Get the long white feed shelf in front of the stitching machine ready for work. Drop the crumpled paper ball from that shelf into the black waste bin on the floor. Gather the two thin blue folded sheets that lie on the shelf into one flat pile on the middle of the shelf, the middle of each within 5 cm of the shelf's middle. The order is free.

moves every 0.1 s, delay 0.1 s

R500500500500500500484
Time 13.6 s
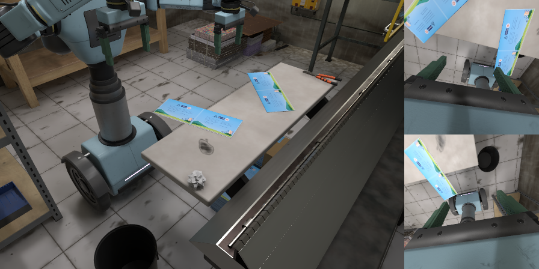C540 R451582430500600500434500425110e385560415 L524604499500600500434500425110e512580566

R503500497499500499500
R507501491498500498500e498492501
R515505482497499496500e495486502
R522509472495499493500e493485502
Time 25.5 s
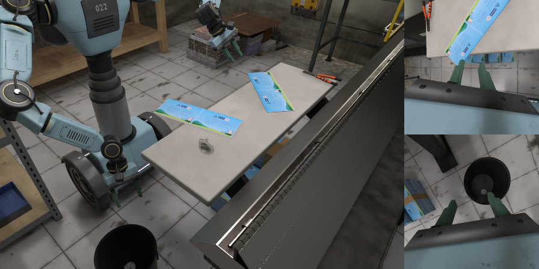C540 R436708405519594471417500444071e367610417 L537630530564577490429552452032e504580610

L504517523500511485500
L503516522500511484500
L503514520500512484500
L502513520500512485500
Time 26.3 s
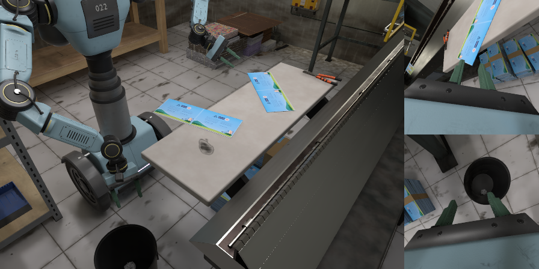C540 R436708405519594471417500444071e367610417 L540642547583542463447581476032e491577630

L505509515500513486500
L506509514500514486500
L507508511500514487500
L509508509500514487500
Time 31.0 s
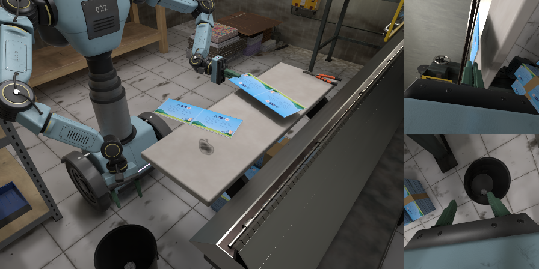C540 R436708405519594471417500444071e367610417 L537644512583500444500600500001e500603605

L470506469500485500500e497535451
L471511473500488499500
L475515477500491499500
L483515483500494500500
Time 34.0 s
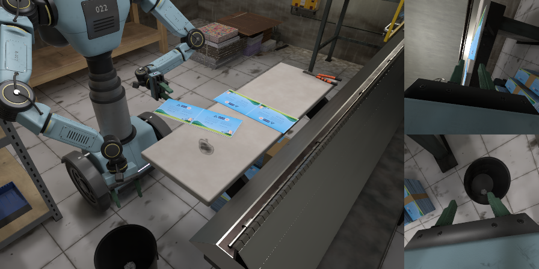C540 R436708405519594471417500444071e367610417 L465653492560500420500600500033e488629580

L479500492500507500500
L490500496
L497500498
hold
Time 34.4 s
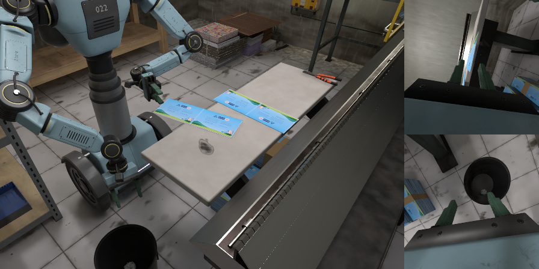C540 R436708405519594471417500444071e367610417 L459653490555500416500600500033e486630578

hold
L503500496
L506500492
L511501487
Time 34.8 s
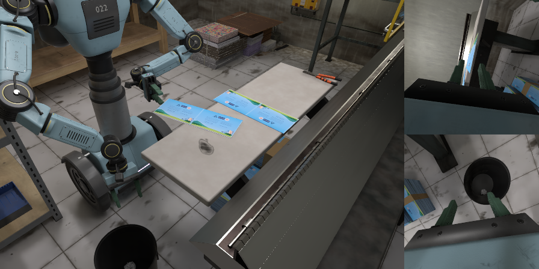C540 R436708405519594471417500444071e367610417 L460653488555500416500600500033e487630577

L513501483
L511501484500501500500
L506502489e503496492
L503501495
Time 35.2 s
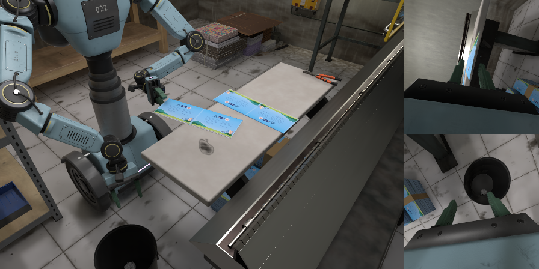C540 R436708405519594471417500444071e367610417 L464654482554500416500600500033e488629574

hold
hold
L500500500500500500467
hold
hold
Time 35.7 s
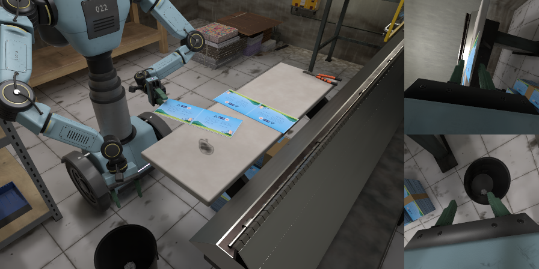C540 R436708405519594471417500444071e367610417 L465654482554500416500600500020e488628574

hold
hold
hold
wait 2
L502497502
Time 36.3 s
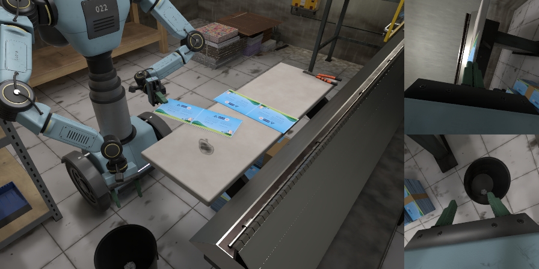C540 R436708405519594471417500444071e367610417 L465654482554500416500600500001e488628574

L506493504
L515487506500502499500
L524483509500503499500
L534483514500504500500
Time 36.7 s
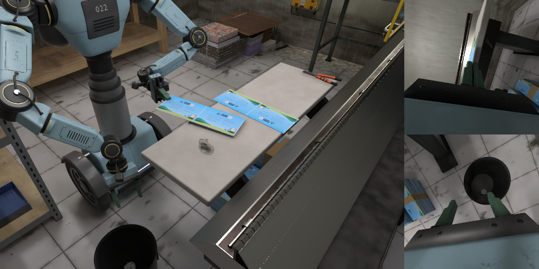C540 R436708405519594471417500444071e367610417 L471649484552500415501600500003e493623579

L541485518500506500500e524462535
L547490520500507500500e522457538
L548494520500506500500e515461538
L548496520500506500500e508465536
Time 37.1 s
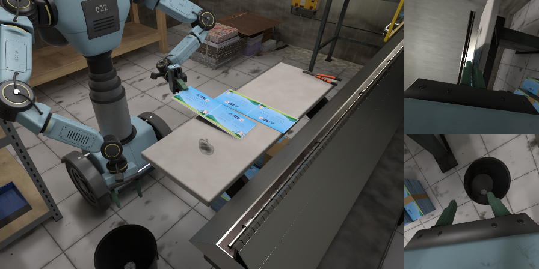C540 R436708405519594471417500444071e367610417 L490644493544500410500600500004e502606595

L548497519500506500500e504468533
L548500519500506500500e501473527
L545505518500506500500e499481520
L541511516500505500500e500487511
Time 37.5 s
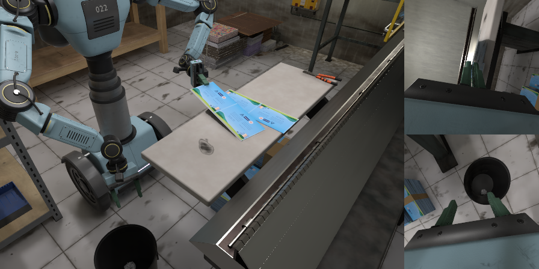C540 R436708405519594471417500444071e367610417 L510645501536500407501600500001e503595607

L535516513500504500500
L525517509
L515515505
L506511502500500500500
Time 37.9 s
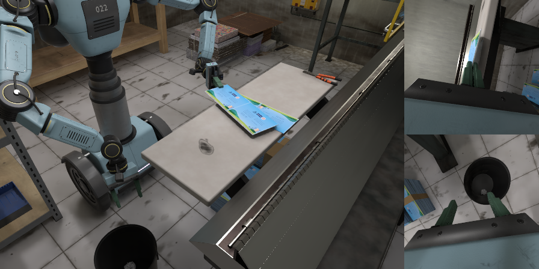C540 R436708405519594471417500444071e367610417 L521651505532500405501600500001e503595606

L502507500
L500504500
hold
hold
